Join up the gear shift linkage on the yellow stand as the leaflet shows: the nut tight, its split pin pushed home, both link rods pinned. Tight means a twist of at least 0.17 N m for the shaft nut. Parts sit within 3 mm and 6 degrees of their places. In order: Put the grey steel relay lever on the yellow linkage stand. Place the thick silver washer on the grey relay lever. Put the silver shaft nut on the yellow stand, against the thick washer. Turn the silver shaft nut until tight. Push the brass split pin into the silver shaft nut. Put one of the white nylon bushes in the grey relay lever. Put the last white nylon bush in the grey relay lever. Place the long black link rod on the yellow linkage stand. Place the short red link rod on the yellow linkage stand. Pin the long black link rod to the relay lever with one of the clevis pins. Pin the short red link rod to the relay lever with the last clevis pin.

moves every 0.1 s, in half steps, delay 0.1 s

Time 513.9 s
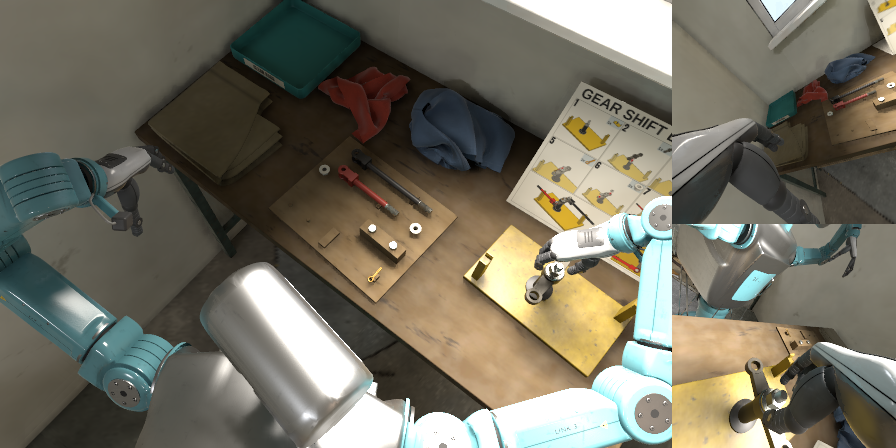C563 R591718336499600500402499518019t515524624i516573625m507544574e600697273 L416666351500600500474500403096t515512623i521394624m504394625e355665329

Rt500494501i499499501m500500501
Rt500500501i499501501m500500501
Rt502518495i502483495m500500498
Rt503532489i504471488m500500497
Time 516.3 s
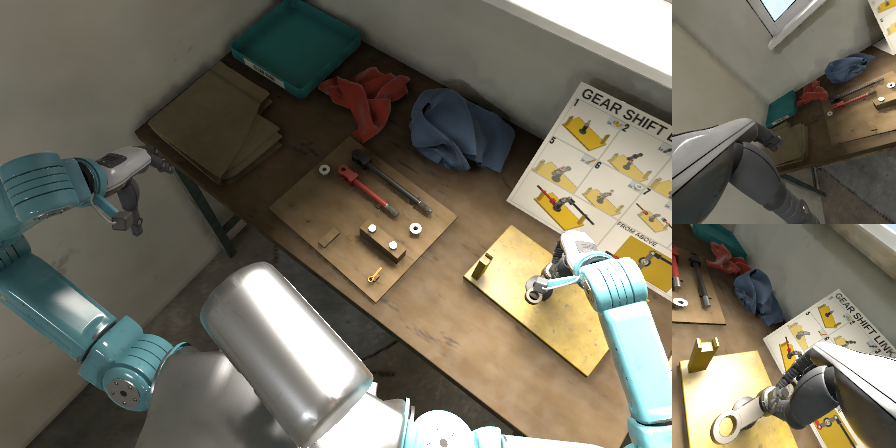C563 R592719336500600500545500590006t514532623i519562624m506545563e601696250 L416666351500600500474500403096t515512623i521394624m504394625e355665329

R499500499500616497500e502500600
R497500497500592497500e497498588
R497500497499564499500i504473487e496476553
R497500497497546500500e495448530
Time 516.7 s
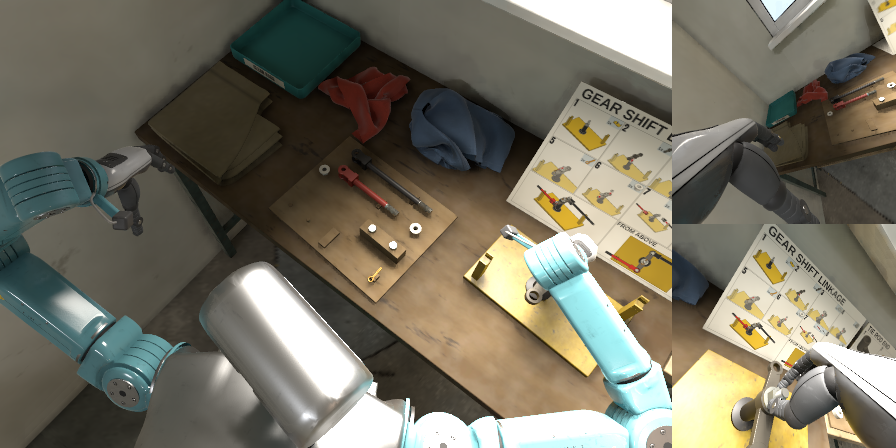C563 R592719336500600501592499539006t517532623i515562624m506545562e601695266 L417666352500600500474500403096t515512623i521394624m504394625e355665329

R496500499497542500500e490436520 Le500502500
R496500499500542500500t502526489i504471486e488436519 Le501500501
R497498497500536500500e487448518
R499498499499522501500e492470512
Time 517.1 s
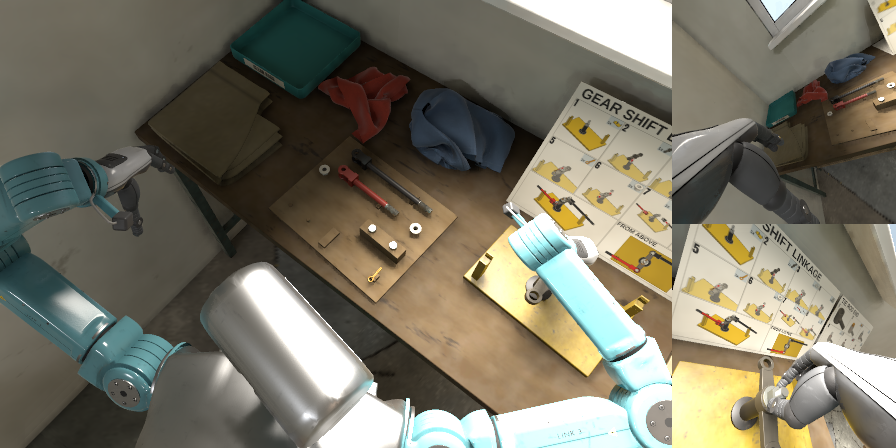C563 R592719336500600501600500510006t517533623i517563624m506545562e599683269 L417666351500600500474500403096t515512623i521394624m504394625e355665329

hold
R497500497
hold
R500500500500500500500
hold
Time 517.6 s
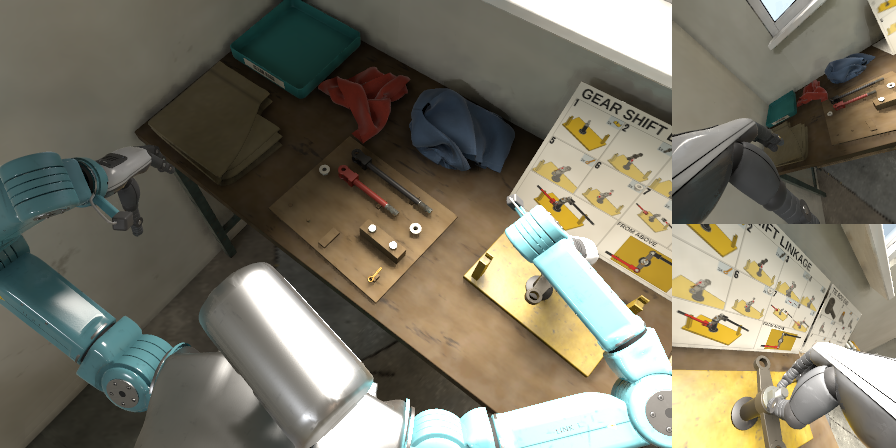C563 R592719336500600500600500503006t517532623i516562624m506545562e598682270 L417666351500600500474500403096t515512623i521394624m504394625e355665329

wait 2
Rt502525490i504472487
Rt501513496i502486495
Rt500499500i499500500
Ri499501500
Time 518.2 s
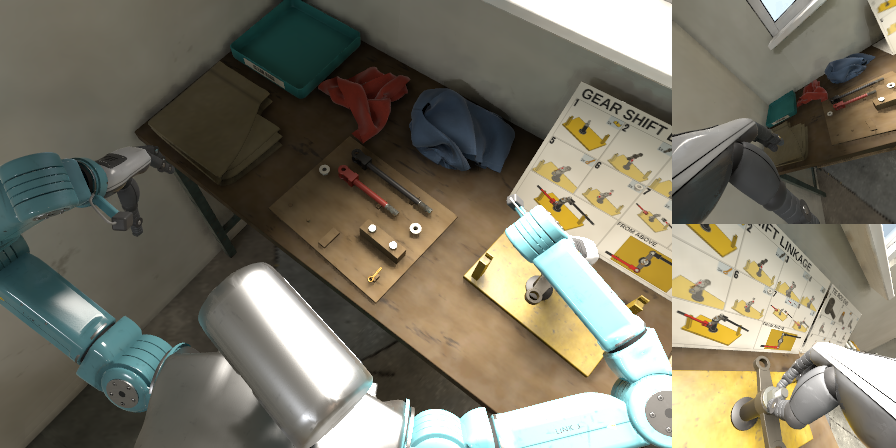C563 R593719336500600500600500503007t517531623i517562624m506545562e598682270 L416666351500600500474500403096t515512623i521394624m504394625e355665329

Rt500499500i500502500
R499500499t500499500i500501500
Rt500497500i500502500
Rt500490500i500510500m500499505
Rt499490501i499512501m500498507
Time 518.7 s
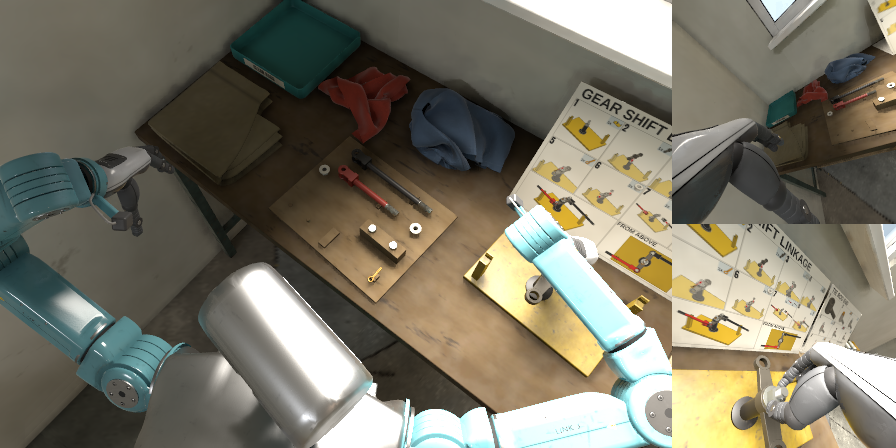C563 R592719336500600500600500503012t516528623i516566625m506545563e598682270 L416666351500600500474500403096t515512623i521394624m504394625e355665329

Ri499508501m500499508
Ri499501501m500500506
Ri500498500m500500505
hold
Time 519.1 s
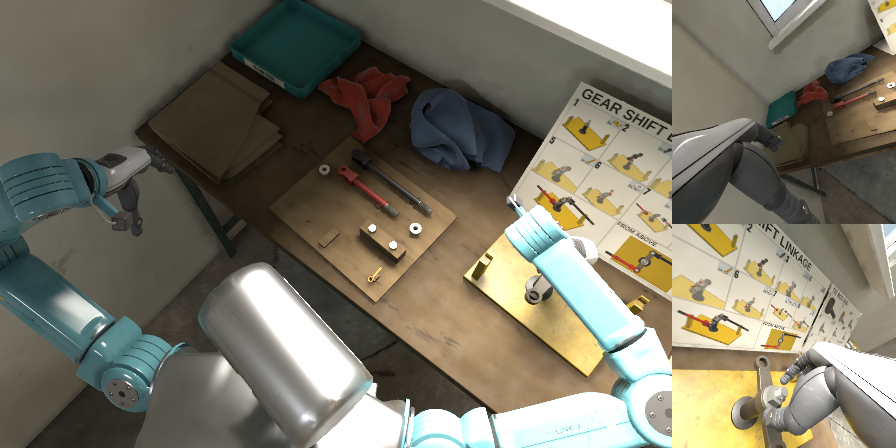C563 R592719336500600500600500503025t516519624i515575626m506543571e598682270 L416666351500600500474500403096t515512623i521394624m504394625e355665329

hold
hold
R500500500499464499500
R500502500499426499500
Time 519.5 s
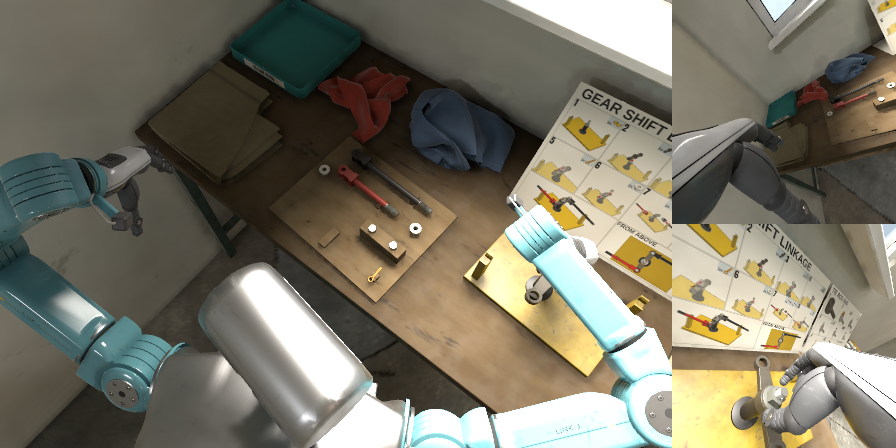C563 R592719336500600500599500512024t515519624i515574625m506543574e599682268 L416666352500600500474500403096t515512623i521394624m504394625e355665329

R501502499500404500500
R501500499501400501500
R499500499501400501500
R497500500500398500500
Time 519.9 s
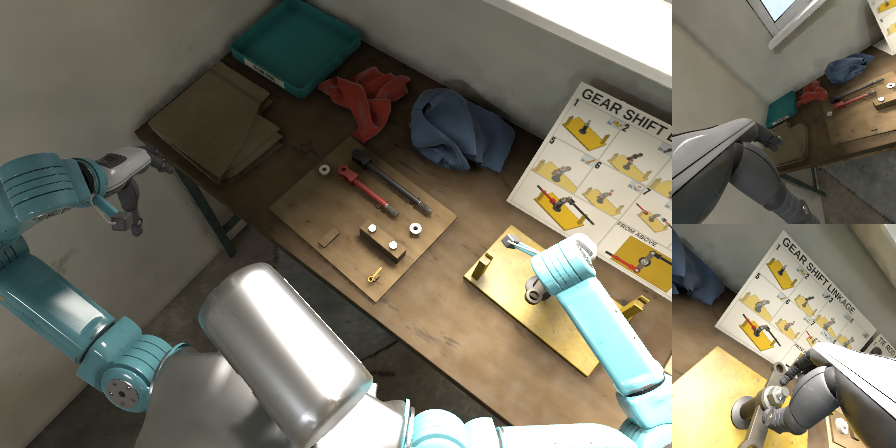C563 R592719336500600500569500572024t515519624i515574625m506543574e601691252 L416666351500600500474500403096t515512623i521394624m504394625e355665329

R499500501500398500500
R499500501501398501500
R500500500501398501500
R500498500501398501500
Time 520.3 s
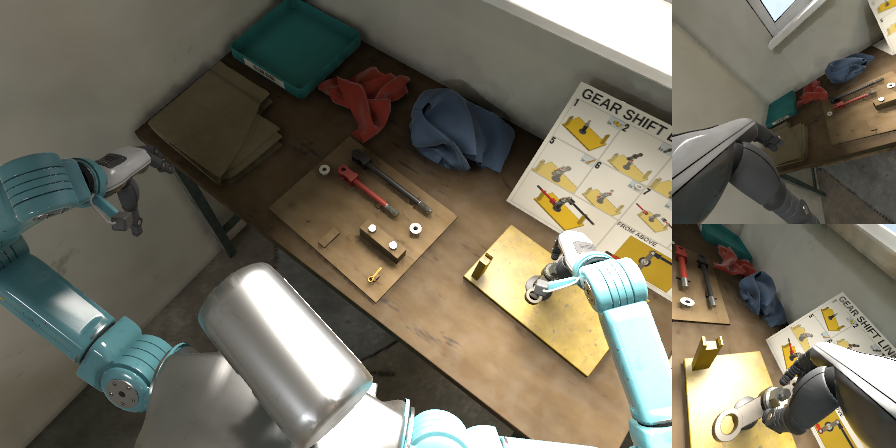C563 R591719336501600500503500600024t515519624i515574625m506543574e600695245 L416666351500600500474500403096t515512623i521394624m504394625e355665329

R500500500501400501500
R500500503500398500500
R501500501500398500500e503468556 Le501500501
R500500500500398500500
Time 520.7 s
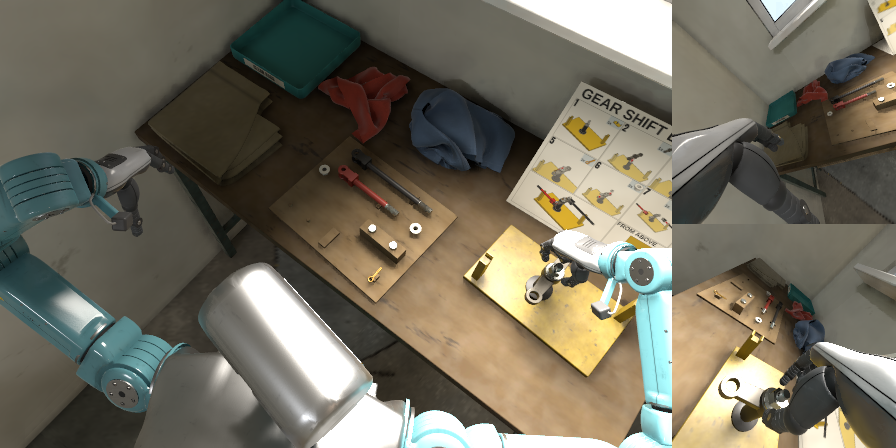C563 R591719336500600500436500577024t515519624i515574625m506543574e601692253 L416666351500600500474500403096t515512623i521394624m504394625e355665329

R501498499500398500500
R500502500500398500500
R500502503500404500500
R499502501499414499500
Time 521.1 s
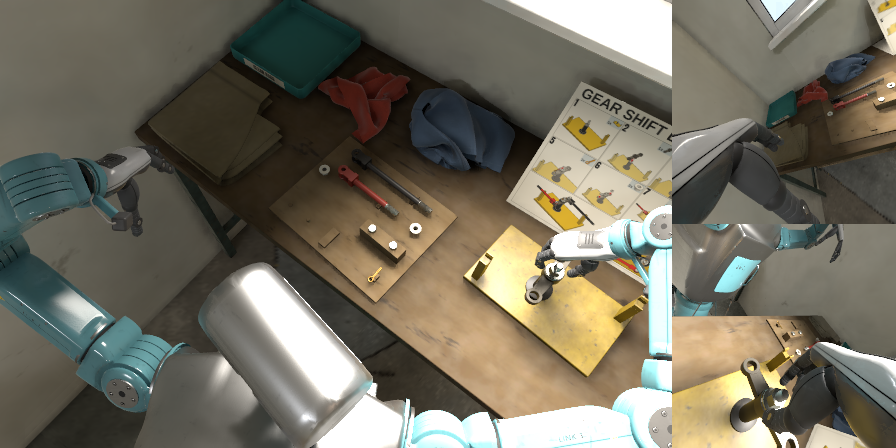C563 R592719336499600501402499517024t515519624i515574625m506543574e599686269 L416666351500600500474500403096t515512623i521394624m504394625e355665329

R499500501499446499500
R500502500499478499500
R501502499
hold
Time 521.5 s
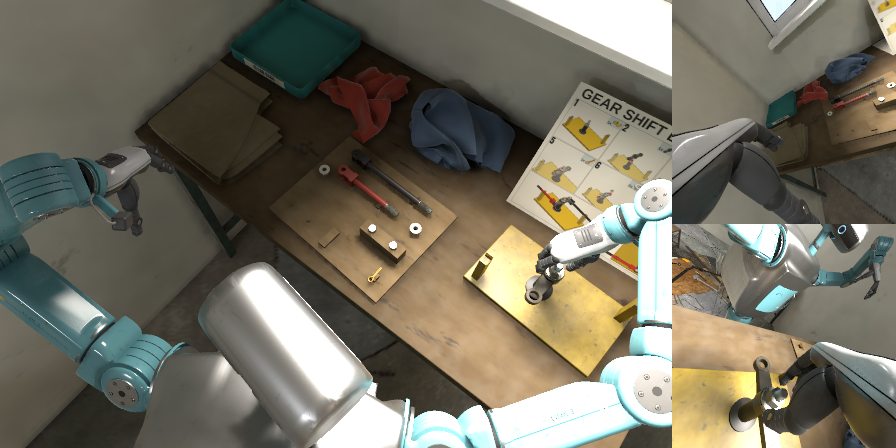C563 R592719336499600500400499493024t515519624i515574625m506543574e598685276 L416666351500600500474500403096t515512623i521394624m504394625e355665329

hold
Rt500505500i500495500
hold
hold
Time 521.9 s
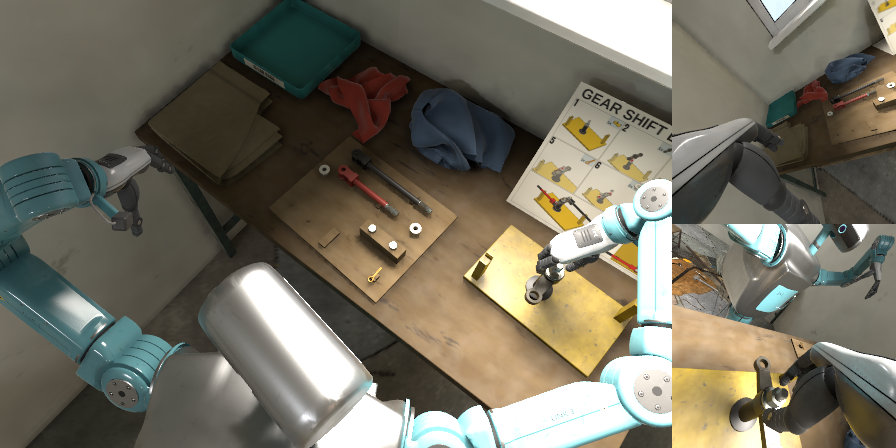C563 R592719336500600500400500493021t516521624i515572625m506543574e598685276 L416666351500600500474500403096t515512623i521394624m504394625e355665329

Rt500504500i500495500
Rt500504500i500495500
Ri500495500
Rt500504500i500495500
Rt499504500i500495500
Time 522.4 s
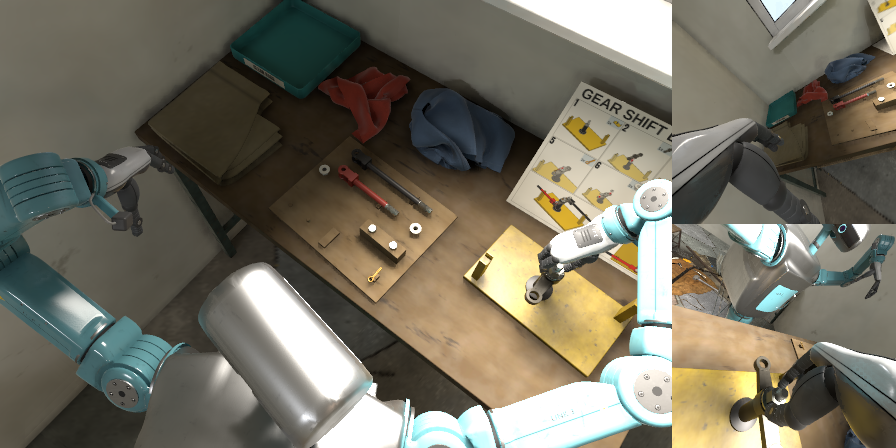C563 R592719336500600500400500493012t516527624i516565625m506543574e598685276 L416666351500600500474500403096t515512623i521394624m504394625e355665329

Rt499500500i500495500
Ri500495500
Rt501508498i501493498
R500500500t502522493i503481492m500500498
Rt504533487i506471485m500500497
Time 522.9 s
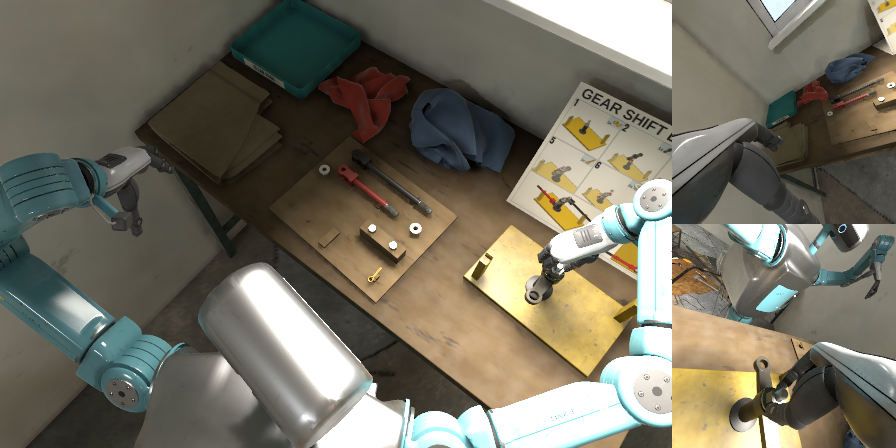C563 R592719336500600500400500493008t515529624i516560625m506543573e598685276 L416666351500600500474500403096t515512623i521394624m504394625e355665329

Rt504535485i507469484
Rm500500497
Ri506469484m500500497
Rm500500497
Rm500500497
hold
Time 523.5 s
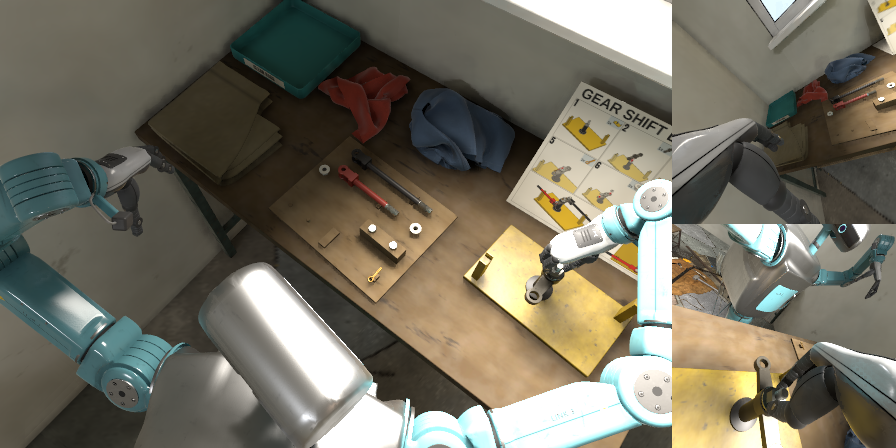C563 R592719336500600500400500493007t515530624i516560625m507543568e598685276 L416666351500600500474500403096t515512623i521394624m504394625e355665329

R500498500500504500500m500500497e500492494
R500498500500526500500
R500498500500548500500m500500497
R501498501500560500500
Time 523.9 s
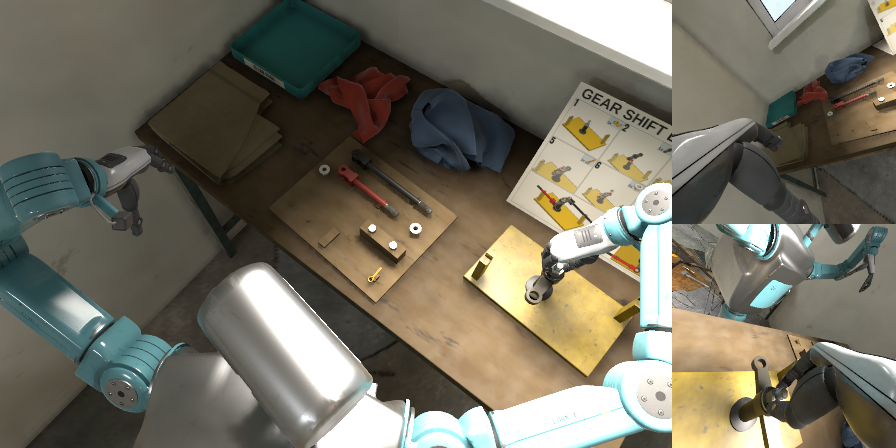C563 R592719336500600500401500510007t514530624i516560625m507544565e599685272 L416666351500600500474500403096t515512623i521394624m504394625e354665329

R501498501500564500500
R501498499503564500500m500501499
R501498499503564500500
R499498499500564500500
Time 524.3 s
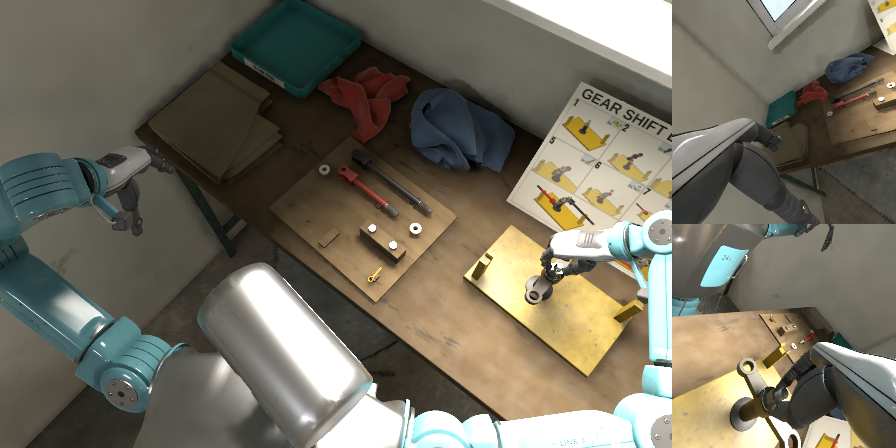C563 R592719336500600500415500553007t514530624i516560625m507544563e601689260 L416666351500600500474500403096t515512623i521394624m504394625e354665329

R499498499500564500500
R499498499500562500500
R499498499500562500500
R499498499500564500500t508534486m500501499
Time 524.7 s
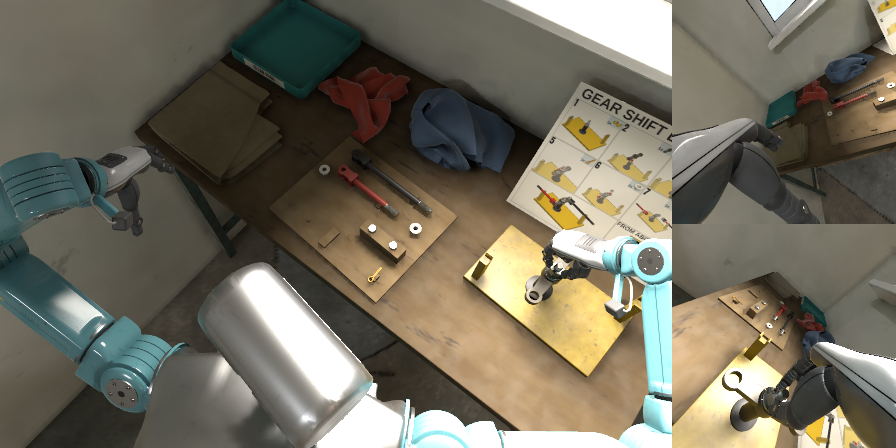C563 R592719336500600500447500585007t512530624i516560625m507544563e601693251 L416666351500600500474500403096t515512623i521394624m504394625e354665329

R499498499501564501500
R499500499500562500500
R497500497500562500500
R497500497500564500500t510534485
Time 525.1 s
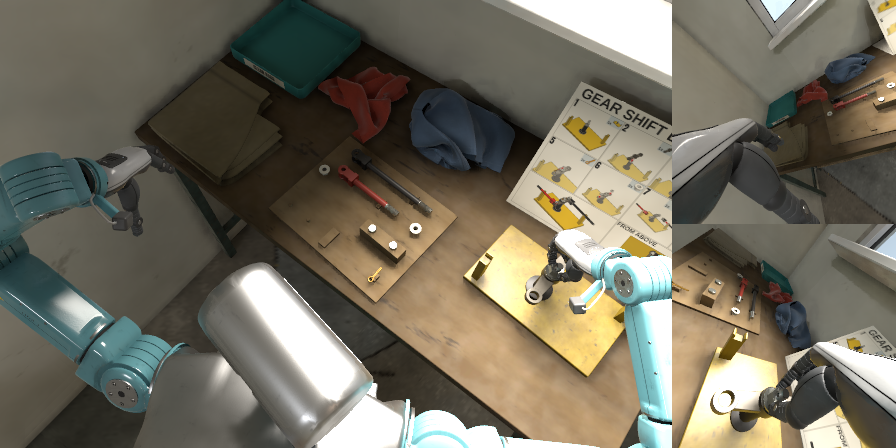C563 R592719337500600500489500599007t512530624i517560625m507545562e600695245 L417666351500600500474500403096t515512623i521394624m504394625e354665329

R497500497500564500500
R499498499499564499500
R497498497497564500500
R497498497499564501500
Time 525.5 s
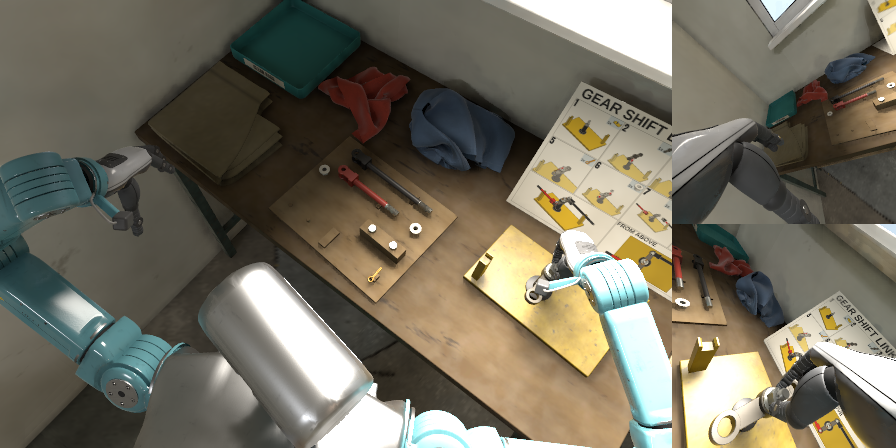C563 R592719337500600500534500594007t512531624i517560625m507545562e600694246 L417666351500600500474500403096t515512623i521394624m504394625e354665329

R497498497500564500500
R497498497499564499500t512533486
R497498497499562499500e501472541 Le501500499
R497498497499548499500t514533486
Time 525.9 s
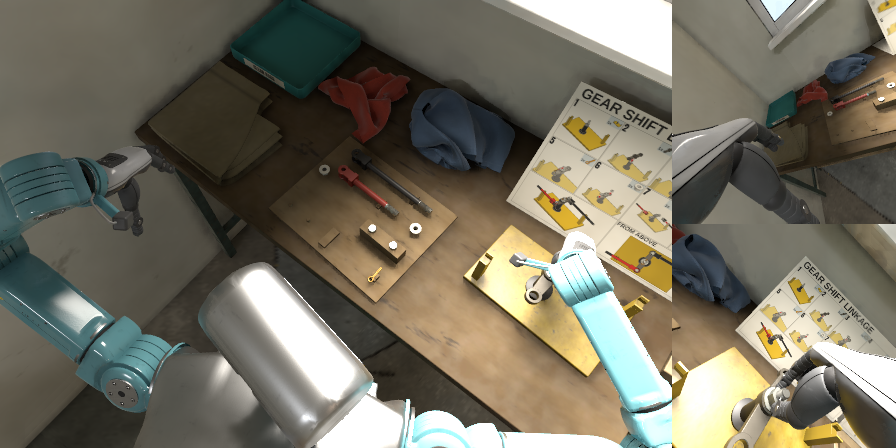C563 R592719337500600501567499574007t510531623i517560625m507545562e601693250 L417666351500600500474500403096t515512623i521394624m504394625e354665329

R498498496497532500500
R498498496497524500500t517533485
R499498499500492500500 L499500499
hold
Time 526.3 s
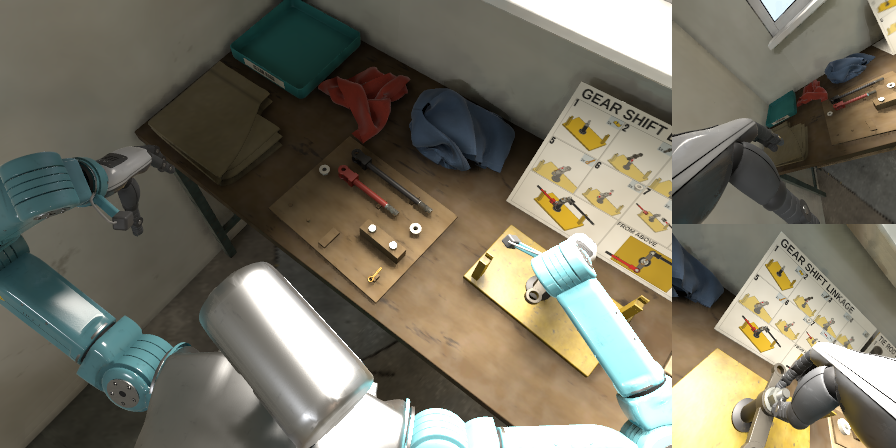C563 R592719337500600502579499561006t509531623i517560625m507545562e601689255 L416666352500600500474500403096t515512623i521394624m504394625e354665329

hold
hold
R497498500499502499500t517533485i505469484
R499498499499506499500
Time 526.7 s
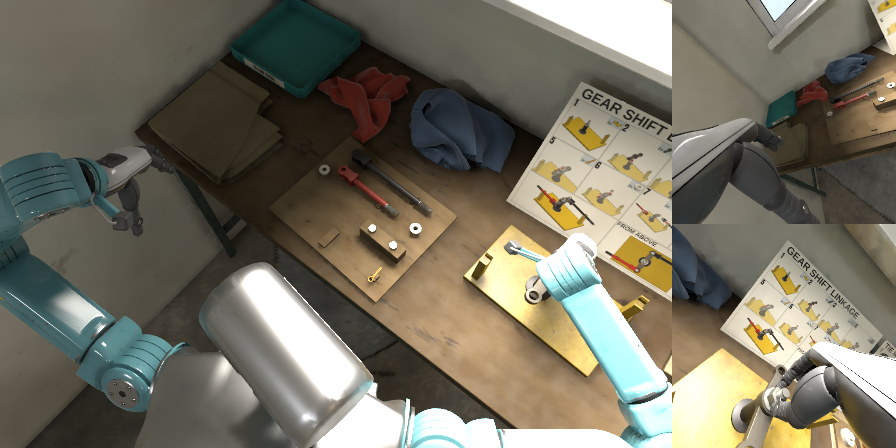C563 R592719337500600502576499564007t510531624i517560625m507545562e601690253 L417666351500600500474500403096t515512623i521394624m504394625e354665329

R499500499499512499500
R499500499499516499500t518534484
hold
hold
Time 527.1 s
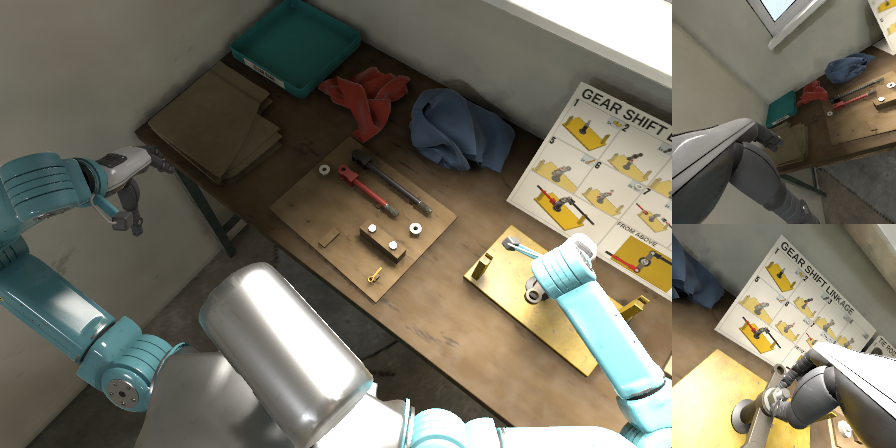C563 R592719337501600503581498559007t510531624i516560625m507545562e601689255 L416666351500600500474500403096t515512623i521394624m504394625e354665329

Rt519534484i506470485
hold
Rt514528489i504475489
Rt506511497i501490497
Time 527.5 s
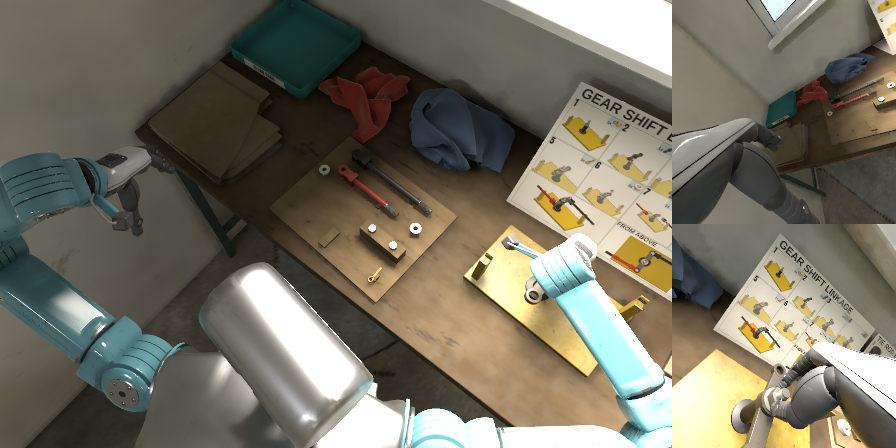C563 R592719337501600503581498559007t511531624i516561625m507545562e601689255 L416666351500600500474500403096t515512623i521394624m504394625e354665329

Rt500499500i499500500
Ri499501500
Rt500498500i499501500
Rt501498500i500501500
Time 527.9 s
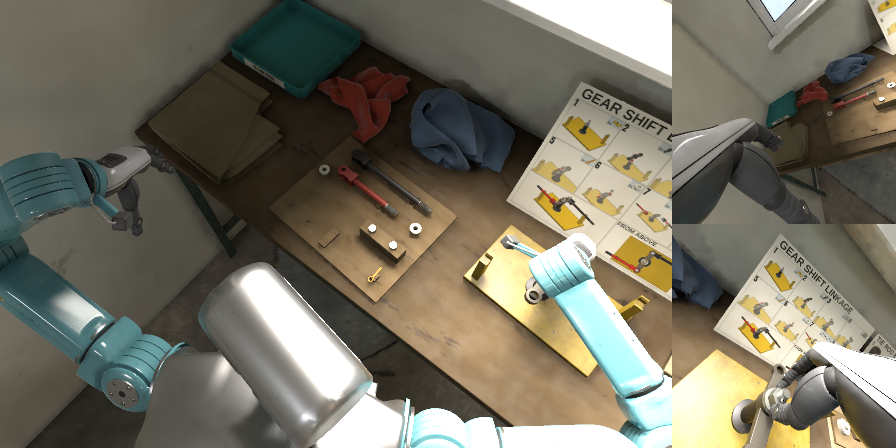C563 R592719337501600502581498558011t510529624i516563626m507545562e601689256 L416666351500600500474500403096t515512623i521394624m504394625e354665329

Rt502495500i500504499m500500501
Rt503491500i499511499m500499505
Rt503491500i499513499m500498507
Rt503494500i499508500m500498507
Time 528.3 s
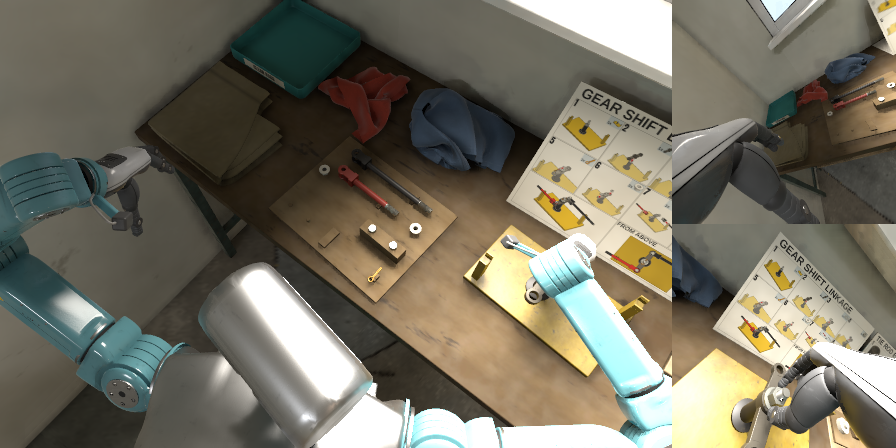C563 R592719336501600502581498558022t512521624i515573625m507544566e601689256 L416666351500600500474500403096t515512623i521394624m504394625e354665329

Rt502498500i500502500m500499507
hold
hold
Rm499501502
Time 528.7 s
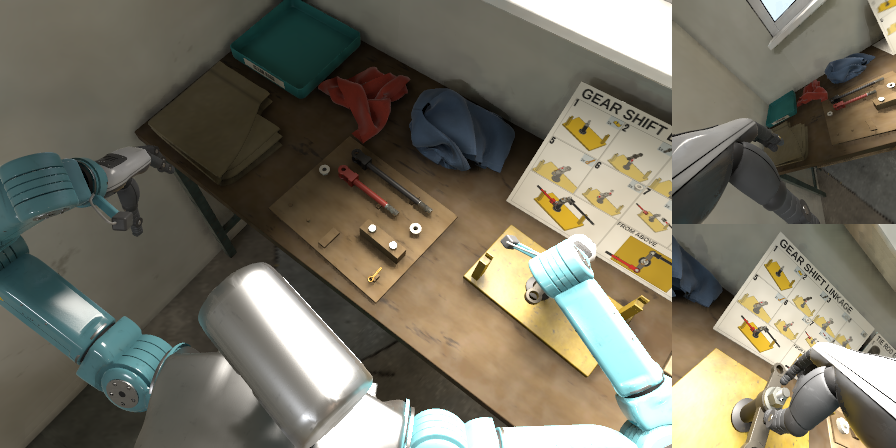C563 R592719337501600502581498558025t514519624i515575625m507543574e601689256 L416666351500600500474500403096t515512623i521394624m504394625e354665329

R500498500
R500484500
R500468500
R499454501499500501500t501500500
R500446503497500500500
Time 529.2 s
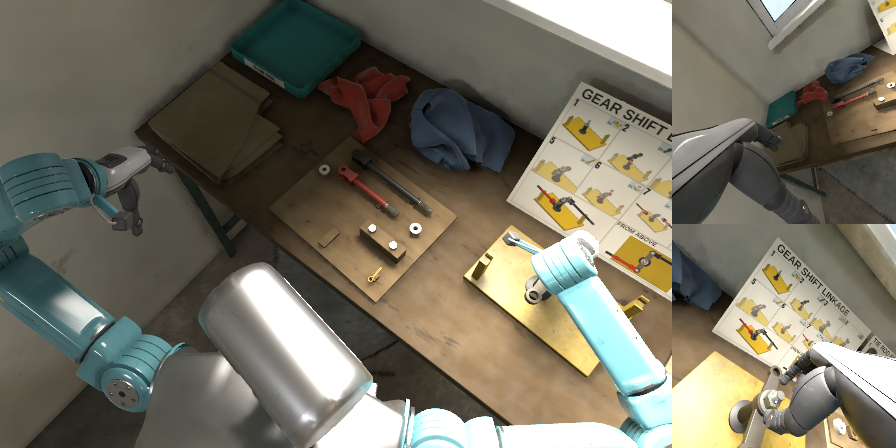C563 R592714337501600501581499558025t514519624i515575625m506544574e600687257 L416666351500600500474500403096t515512623i521394624m504394625e354665329

R500446503
R499452501496500499500
R500470500
R500488500
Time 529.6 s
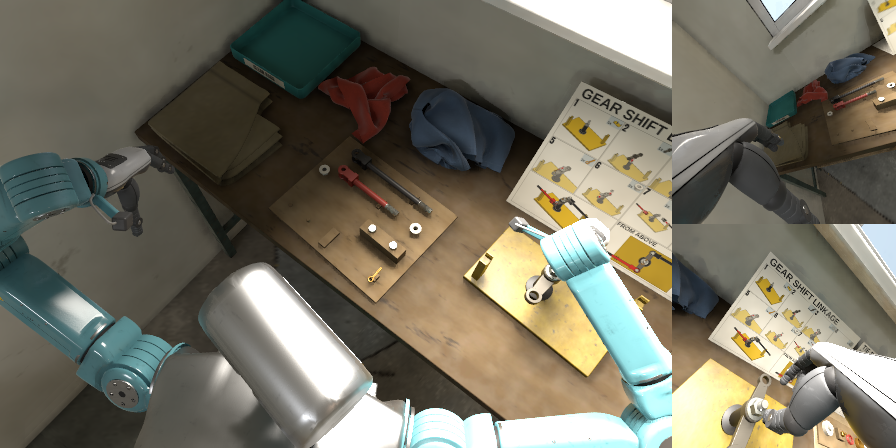C563 R592704337501600499581500558025t515519624i515575625m506544574e600683260 L416666351500600500474500403096t515512623i521394624m504394625e354665329

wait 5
Rt500500501i500501501
Rt500494502i499508502
Rt500483502i499518501
Rt500474499i500525498
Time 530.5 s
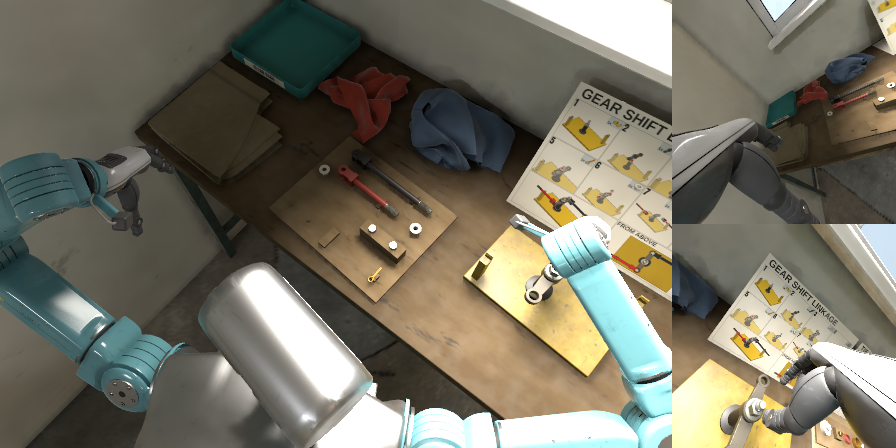C563 R592704337501600499581500558031t515516625i515580627m506544574e600683260 L416666351500600500474500403096t515512623i521394624m504394625e354665329

Rt501475497i501522497
hold
Rt500492498
hold
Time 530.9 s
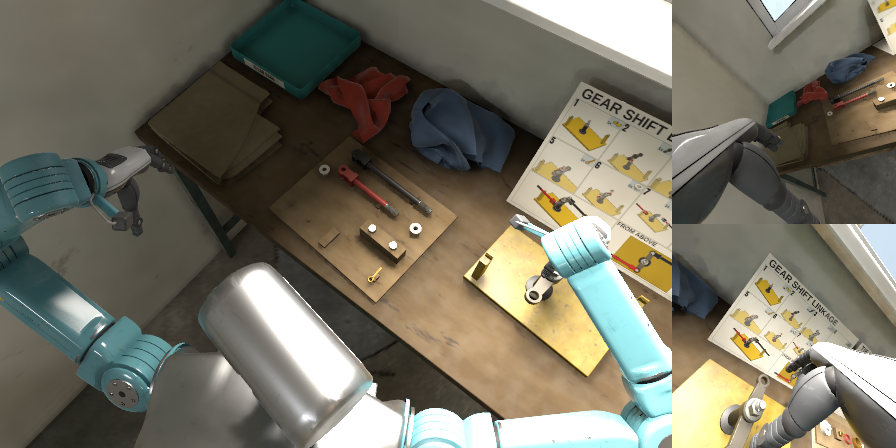C563 R592704337501600499581500558070t516489623i515605624m506544574e600683260 L416666351500600500474500403096t515512623i521394624m504394625e354665329

hold
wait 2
R478510504500490500500t500509502i500497501
R455520508500478500500t500514502i500492502
R430528510500464500500t500516499i499489501e500498497
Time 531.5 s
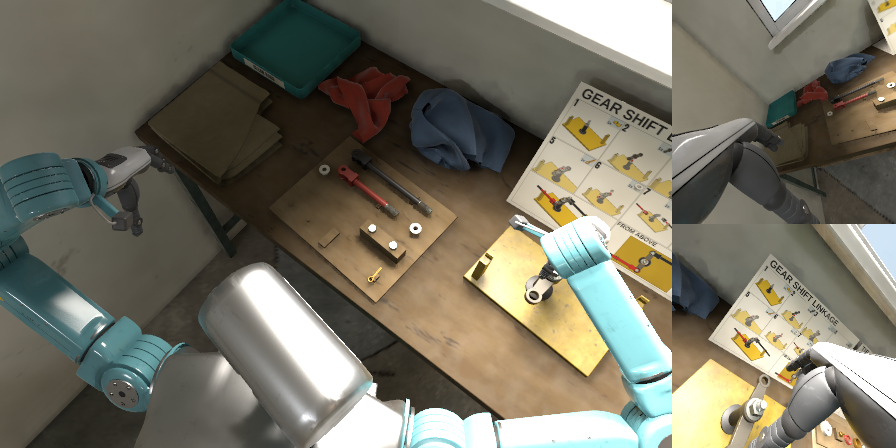C563 R589705337501600499578500562067t515492624i516604624m506544574e600683261 L416666351500600500474500403096t515512623i521394624m504394625e354665329

R413534511500454500500t500512495i500488500
R402538512500450500500t500510489i500489495
R400542516500448503500t501511484i500488487
R399546520500448503500t501510487i501488483
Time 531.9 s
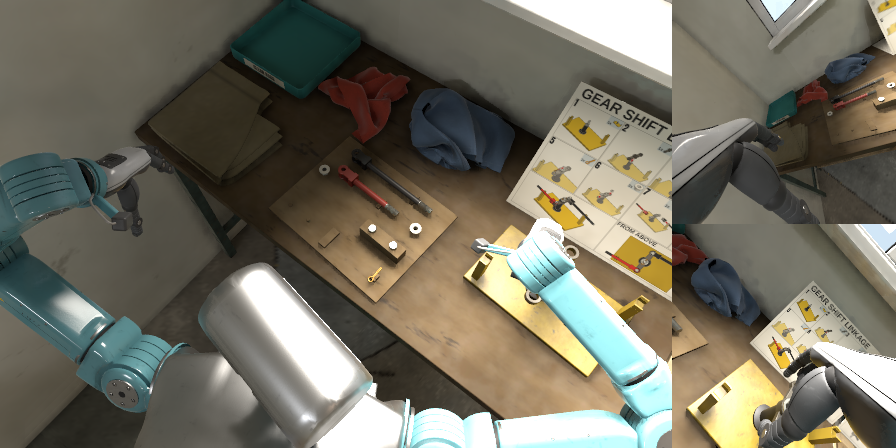C563 R571712340502600499555499583041t515509617i515587623m506544574e600683263 L416666351500600500474500403096t515512623i521394624m504394625e354665329

R399546523500446503500t501512492i501490487
R399544523500446500500t501511497i501490494e493490542
R399542523500446500500t501507499i501490499e490488547
R401544522501448501500i500499500e488494553
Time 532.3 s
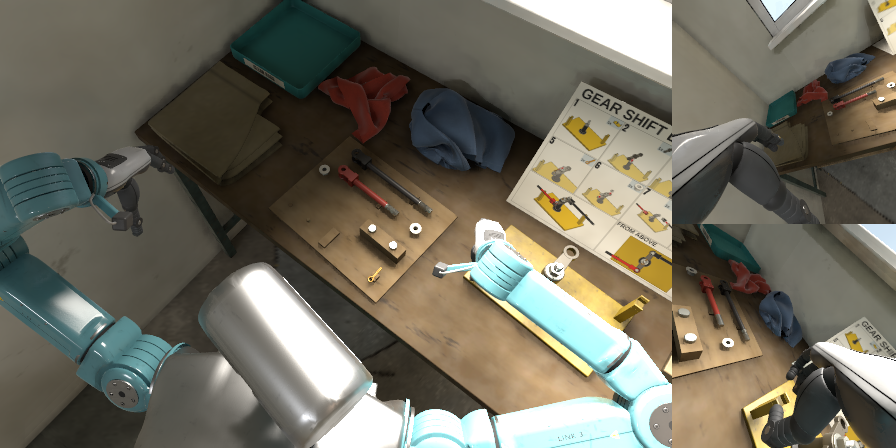C563 R551722344502600500520500598021t517523607i516573608m506544574e598681272 L416666351500600500474500403096t515512623i521394624m504394625e354664328

R401548522500448503500t500502498i501496498m500499498e485500559
R402546517500448503500t499496500i500497500m500499500e481500563
R399546512499448501500t500501500i501495500e477504568
R398542506501450501500t500502501i500497501e473506570
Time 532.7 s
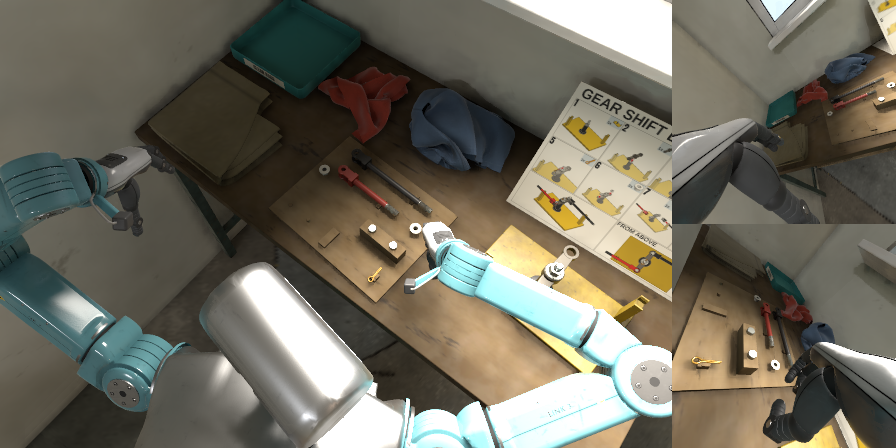C563 R530731348502600500483500599017t517524606i517568607m506543574e594681285 L416666351500600500474500403096t515512623i521394624m504394625e355665329

R401540500501452501500i500498500e470506567
R422540498501458501500t501504500e475512553
R446536500501466501500t500506498i501492497m500501498e484514536
R475526502t500501500i500499500m500501500
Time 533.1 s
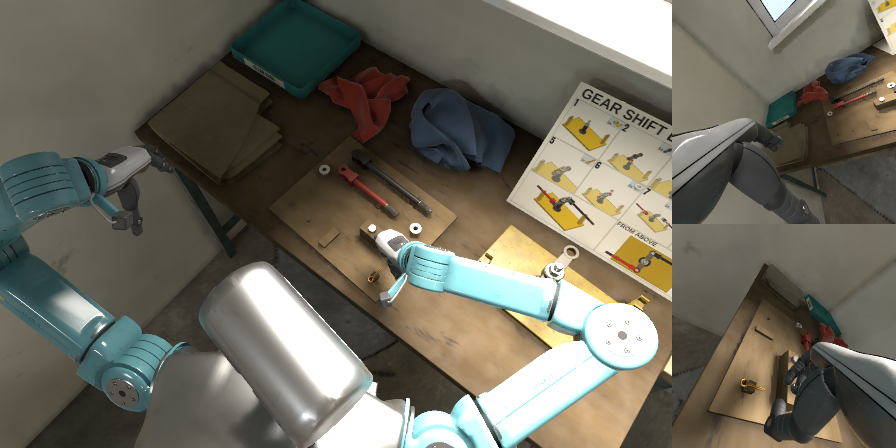C563 R512739348502600501453500588012t517527607i517566608m506543574e589683296 L416666351500600500474500403096t515512623i521394624m504394625e354665329

R492510503499494501500t500502499i501496499
Rt500498501i499503501
hold
hold
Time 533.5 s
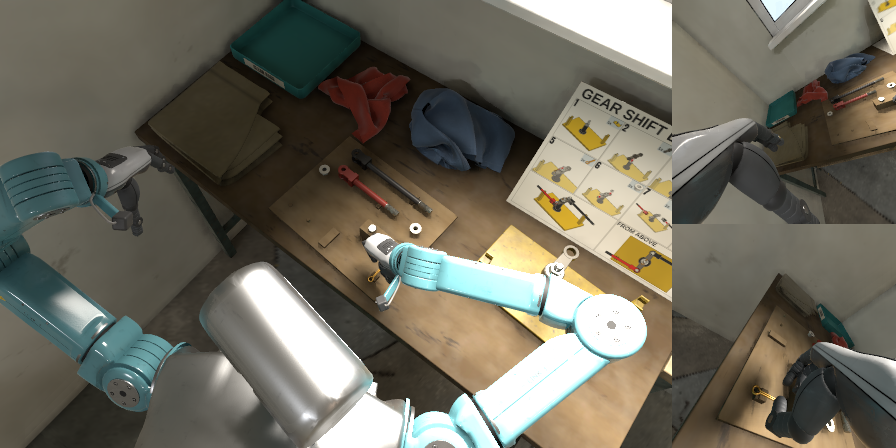C563 R510741348501600501448500586009t517529606i518564607m506544574e589683297 L416666351500600500474500403096t515512623i521394624m504394625e355665329

hold
hold
R491508492500496500500
R482516484500494500500
